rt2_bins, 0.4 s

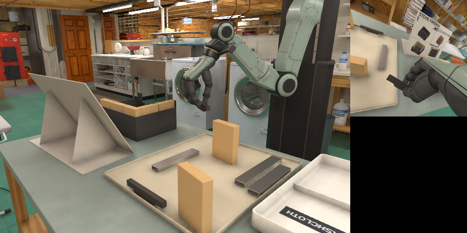R 407 -312 155, -8 14 -99, 62 -77 -16, 8, tips 19 42 148, 31 68 151, 7 70 150, -14 52 67. Base. Camera 1277 37 370, -85 -45 -28, -46 89 -2

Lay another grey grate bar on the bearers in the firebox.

0 116 37 147 124 122 62 255 128 128 128 128 128 128 128 128 128 128 128 128 128 128 128
